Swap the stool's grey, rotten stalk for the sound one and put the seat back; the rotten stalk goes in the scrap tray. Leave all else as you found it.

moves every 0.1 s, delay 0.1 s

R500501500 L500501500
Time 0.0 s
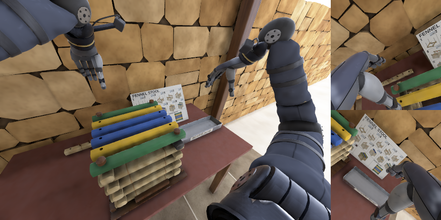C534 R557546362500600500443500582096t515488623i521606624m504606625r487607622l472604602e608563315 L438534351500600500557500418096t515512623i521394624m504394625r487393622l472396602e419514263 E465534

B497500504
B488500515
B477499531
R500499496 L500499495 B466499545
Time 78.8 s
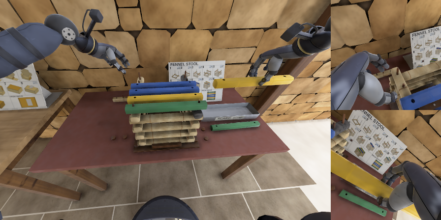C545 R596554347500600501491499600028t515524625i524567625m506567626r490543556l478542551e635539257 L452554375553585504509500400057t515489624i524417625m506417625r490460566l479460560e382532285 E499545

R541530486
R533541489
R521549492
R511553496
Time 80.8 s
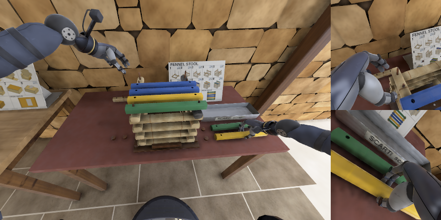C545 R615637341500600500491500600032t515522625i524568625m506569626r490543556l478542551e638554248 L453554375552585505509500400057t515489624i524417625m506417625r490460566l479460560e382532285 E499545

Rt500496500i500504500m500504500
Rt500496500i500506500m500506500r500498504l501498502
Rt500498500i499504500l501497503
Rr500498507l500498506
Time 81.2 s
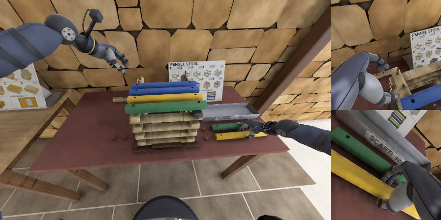C545 R615637341500600500491500600041t514518625i524574626m506574626r490542558l479540552e638554248 L453554375552585504509500400057t515489624i524417625m506417625r490460566l479460560e382532285 E499545

Rr500500504
R500500500t501501499m500500499r500500504l500500503
R500494500l501500502 L501501500
R500486500r500500502 L502501499
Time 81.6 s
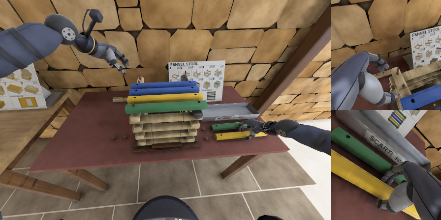C545 R615637341500600500491500600042t515518624i523575625m506575625r490541564l478539558e638554247 L453554375552585505509500400057t515489624i524417625m506417625r490460566l479460560e382532285 E499545

R499472500l500500502 L504501499500500501500
R499460500r500499501l500500501 L506500498500500503500
R500451500r500499501 L509500498500500504500
R501448500 L511501498500500504500
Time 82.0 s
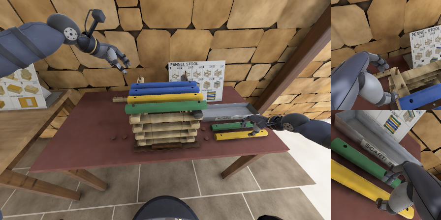C545 R614623341500600500491500600041t515519624i523575625m506575625r490541565l479539560e639554242 L455554374550586504509500400057t515489624i524417625m506417625r490460566l479460560e384530286 E499545

R500447501 L514501497500500505500
R499448501 L516501496499500506500t500499500
R499448500 L518501496499500506500t500493500i500503500m500503500r500500499l500500499
R498448500 L519502496500500507500t500498500m500502500r500500501l500501500e514487508
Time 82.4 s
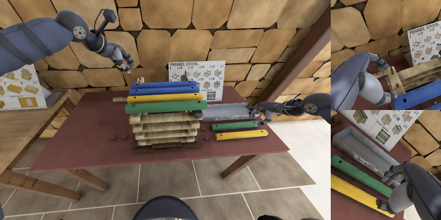C545 R614600341500600500491500600041t515519624i523575625m506575625r490540566l479539560e639553240 L461554373543590503509500400057t515489624i524417625m506417625r490460566l479460560e388527289 E499545

R494449502 L519501496500500508500t500492500i500505500m500504500r500500499l500500499e516485508
R489449504 L519500496499500508500t500502500i500501500m500501500r500500501l500500501
R483451506 L519501496499500507500t500502500i500499500
R476455509e496482525 L519502496499500507500t500501500i500501500m500501500e509495504
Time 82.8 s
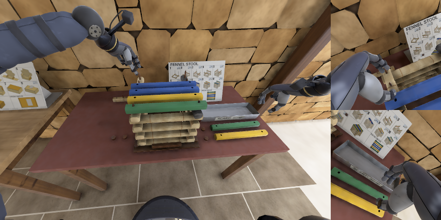C545 R611577342500600500491500600041t515519624i523575625m506575625r490540566l479539560e638549246 L469554371533594503509500400049t515485624i524421625m506420625r490460566l479461560e395521293 E499545

R469460512499500504500 L519502496499500507500e519488508
R464465514499500509500 L520501496499500508500
R459475515499500511500 L521500496500500508500
R456482516499500512500 L521502496500500507500t500497500i500503500m500504500
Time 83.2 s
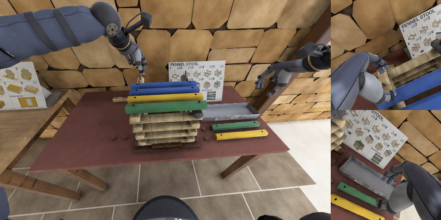C545 R597560347492600499491500600041t515519624i523575625m506575625r490540566l479539560e635541258 L477554369522597502509500400048t515485624i524422625m506421625r490460566l478461560e404516297 E499545

R453489517499500512500 L520502496499500507500t500495500m500502500r500500499l500500499
R452494517499500512500 L518501496499500507500t500497500m500503500
R451498517500500511500 L519501496500500507500t500493499i500504499m500503499
R451500517500500510500e487490524 L519501496500500507500t500501500i500501500m500501500
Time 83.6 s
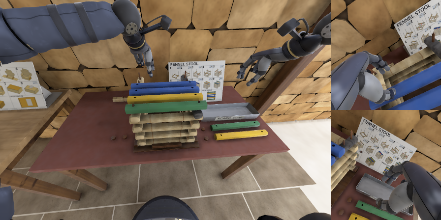C545 R576555354474597497491500600041t515519624i523575625m506575625r490540566l479539560e631536269 L485555368512599501509500400041t515481624i524425625m506424625r490460566l478461559e414513300 E499545

R451501517499500510500e486490524 L516502496499500507500t500502500
R451501518499501510500e484492526 L512503497499500506500
R451502518500501511500e483494526 L510504498500500505500
R451502517500500510500e482496525 L508505498500500503500
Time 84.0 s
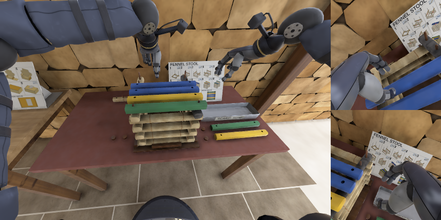C545 R553555362461592496492501600041t515519624i523575625m506575625r490540566l479539560e623532280 L491555366502600500509500400041t515482624i524425625m506425625r490460566l478461559e422511302 E499545

R454503516500500510500e482498524 L507506499
R459506514500500510500e484500521 L505507499
R473510510500500506500 L502506499
R487512505 L501504499
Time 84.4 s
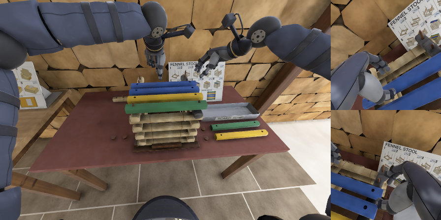C545 R534557368448585495491500600041t515519624i523575625m506575625r490540566l479539560e616532289 L494558366501600500509500400041t515482624i524425625m506425625r490460566l478461559e424511303 E499545

R496508501
hold
hold
hold
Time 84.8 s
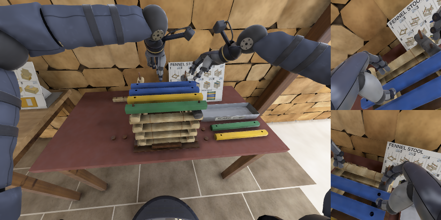C545 R532559369448585495491500600041t515519624i523575625m506575625r490540566l479539560e616533290 L494558366501600500509500400041t515482624i524425625m506425625r490460566l478461559e424511303 E499545

R500506500 L500507500
R500513500 L500514500
R500521500 L500522500e499505502
R500525500 L499525500
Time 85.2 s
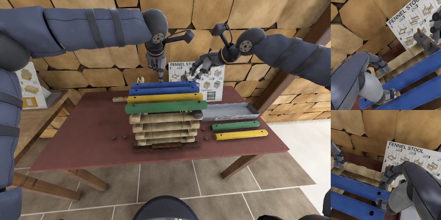C545 R532562369448585496491500600041t515519624i523575625m506575625r490540566l479539560e617534290 L494562366501600500509500400041t515482624i524425625m506425625r490460566l478461559e423513304 E499545

R500521500 L500520500
R500514500t500503500i500496500m500496500 L500514499t500496500i500504500m500504500
R500508499t500511500i500488500m500488500 L500508499t500488500i500512500m500512500
R500504499t499510500i500488500 L500505499i500512500
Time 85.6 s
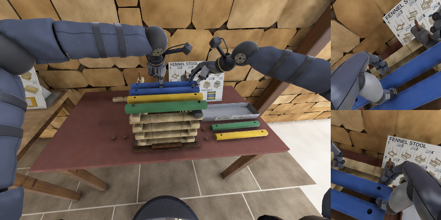C545 R532570369448585495491500600036t516521624i523572626m506573625r490540566l479539560e617537290 L494569366500600500509500400036t515479624i524428625m506428625r490460566l478461559e423515304 E499545

R500502500t499497500i500487500m500488500 Lt500502500i500510500m500509500
Rt500507498i499497498m500498498l500500499 Lt501492498i499503498m500502498
Rt501518495i499495497m500496497r500500497l501500498 Lt502481495i498505497m500504497r500500497l501500497
Rt502528492i498493496m499495496l501500497 L500502499t502473492i498507497m499506496
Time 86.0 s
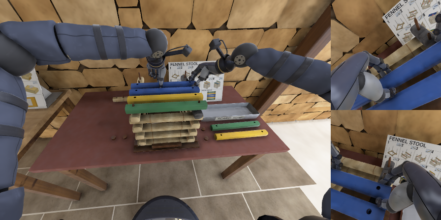C545 R532570369447585496491500600030t516521624i524566626m507566625r490540566l479539559e617537290 L494570366501600500509500400030t515479625i524434626m507433625r490460565l478461559e423515304 E499545

Rt502524494m499492497r500500497 Lt502476493i499509497m499508496r500500497
Ri498488497m499490496r500500497l501500497 Li499512497m499511496r500500497l501499498
R500497501i499487497m500489496r500500497 L499497501l501499498
R500492500t501522494r500500497l500500498 L499492501r500500497l500500498
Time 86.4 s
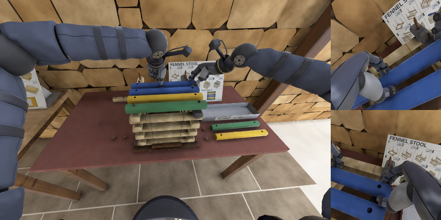C545 R532570369448585495491500600029t516525624i523568625m506568625r490540561l479539555e617537290 L494570366501600500509500400028t515475624i524432625m506432625r490460561l479460555e423515305 E499545

R500484500r500500497l500500498 L500484500r500499497l500500498
R500478500 L500477500
R500473500r500501498l500501498e497487499 L500473499r500499498l500499498
R500472500 L500473499
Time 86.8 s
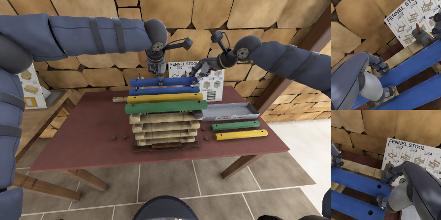C545 R532562369448585496491500600029t516524624i524568626m507568625r491540558l479539553e616533290 L494562366501600500509500400028t515476624i524432625m506432625r490459558l479460553e423512303 E499545

R500478500 L500478499500500501500e504489495
R500487499r499501499l500501499 L500487500r500499499l500499499e503492496
R500495499 L500494500
R500499500
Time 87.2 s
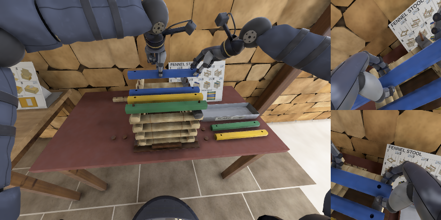C545 R532554369448585496491500600029t516524624i524568626m507568625r490541557l479541552e615531290 L494554366500600500509500400028t515476624i524432625m506432625r490458557l478459552e425509302 E499545

Rr500501499l500501499 Lr499499499
hold
Rt501517496i499491498m499492498
R501501500t500506499i499497499m500497499 L500501500
Rt500499500i500501500m500501500r500499501l500499501
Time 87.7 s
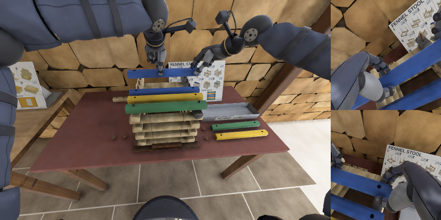C545 R532554369448585495491500600030t516524624i524568626m506568625r490542556l478542551e615531290 L494553366500600500509500400028t515476624i524432625m506432625r490458556l478458551e425509302 E499545

R502501500t500498500i500502500m500502500
R503500500t500497500i500503500m500503500 L498501500
R508500500t500496500i500504500m500504500 L492500502
R513500500t500489500i500512500m500511500r500500503l501499502 L484500505
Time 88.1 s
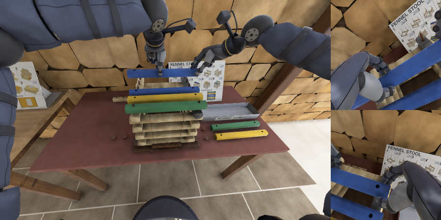C545 R534554369448585496491500600037t516520624i524572626m507572625r490541557l478541552e616531289 L492553366500600500509500400028t515475624i524432625m506432625r490458556l478458551e424509301 E499545

R519501497i500511500m500511500r500499503l501499505 L471501510
R522501492t499499500i500502500m500502500r500501505 L458501514
R515502484t499502500i500498500m500498500r500500505 L449500516e467507490
R506504478t499506500i500496500m500496500r500500506l500499504 L446499517e468507489
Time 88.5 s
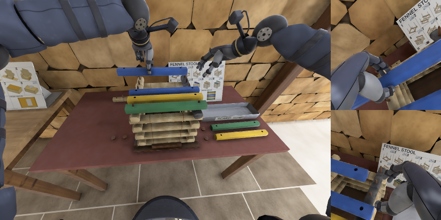C545 R542554366447585496491500600049t515515624i524579626m507579626r490541562l479540556e621533284 L476554372500600500509500400028t515475624i524432625m506432625r490458556l478458551e412512299 E499545

R499505476t500505500r500499504 L445499517e470509489
R495506478t501511499i499495499m500495499r499500500l500500501 L446500518e473511490
R488507486t500502499i500497499m500498499r499500500l501500501 L446500518e476511491
R481508494t500498500i500499500m500499500r500500501 L446501517e479511492
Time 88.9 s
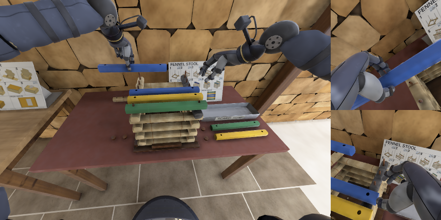C545 R540556357447585496492500600037t515523624i524574625m507574625r490540565l478539559e624534280 L452553379500600500509500400028t515475624i524432625m506432625r490458556l478458551e401517295 E499545

R480509498 L446501517e482511492
R484508498 L446501517e485510494
R492504499 L447500517e488509495
L447501517e491510497
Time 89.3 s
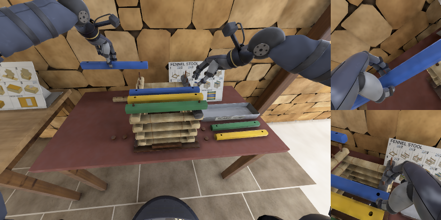C545 R534559356448585496491500600042t515519624i524575626m507575625r490540567l479539560e622534282 L429553387500600500509500400028t515475624i524432625m506432625r490458556l478458551e394521292 E499545

Rr500500499 L448508517e493513500
L450516516e493514501
L456529514e493516501
L464539511
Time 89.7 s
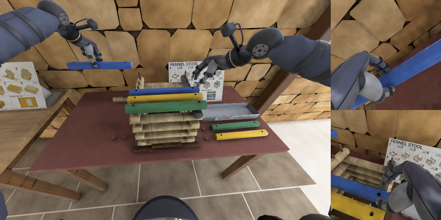C545 R534559356448585496491500600042t515519624i524575626m507575625r490540566l479539560e622534283 L407560393500600499509499400028t515475624i524432625m506432625r490458556l478458551e391527292 E499545

L475548507
L485553505501500500500
L493557502
L498557500e493522499
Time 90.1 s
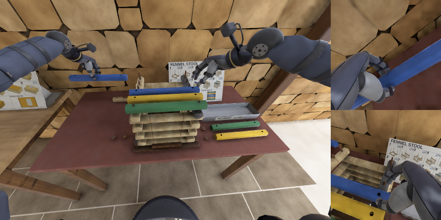C545 R534559356448585496491500600042t515519624i524575626m507575625r490540566l479539560e622534283 L400582396500600500509500400028t515475624i524432625m506432625r490458556l478458551e388538292 E499545

L500557500e497519502
L501558500e499520502
L500558500e501523505
L500557501e503525505
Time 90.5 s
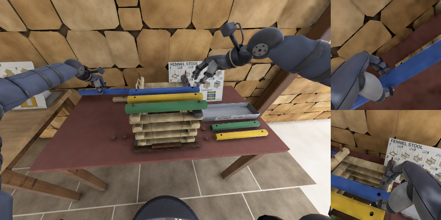C545 R534559356448585496491500600042t515519624i524575626m507575625r490540566l479539560e622533283 L399607396500600500509500400028t515475624i524432625m506432625r490458556l478458551e387547293 E499545

L500556501e506523507
L501554501
L500546500
L500536499
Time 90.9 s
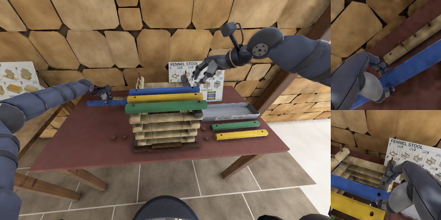C545 R534559356448585496491500600042t515519624i524575626m507575625r490540566l479539560e622533283 L400629396500600500509500400028t515475624i524432625m506432625r490458556l478458551e390557296 E499545

L500524499
L501515499t501483496i499509498m500508498
L501508500t500494499i500503499m500503499
L500504500t500501500i500499500m500499500
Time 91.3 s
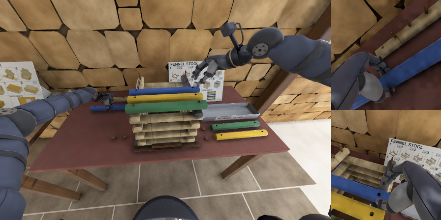C545 R534559356448585496491500600042t515519624i524575626m507575625r490540566l479539560e622533283 L400637396500600500509500400029t515476624i524432625m506432625r490458556l478458551e392561297 E499545

Lt500502500i500498500m500498500
Lt500503500i500497500m500497500
Lt500504500i500496500m500496500
Li500495500m500496500r500500503l501502502
